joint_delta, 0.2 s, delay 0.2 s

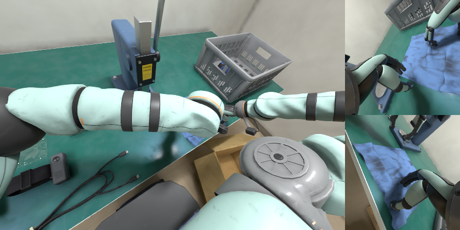R joints 71 143 -101 142 144 -9 -59, 309 -404 12, 0 0 -100, 91 42 0, 53, tips 12 6 104, 18 72 105, 3 72 105. L joints 115 -1 -74 94 85 -105 121, 360 -250 70, 0 0 -100, -85 53 0, 34, tips 13 -16 104, 18 -62 105, 3 -63 105. Torso joints 98. Camera 232 -49 426, 36 -41 -84, -53 -83 19

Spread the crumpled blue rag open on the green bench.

R503531538497522454532502t500501500i500500500m500500500 L501501500502501499502499t500500500i500500500m501499500
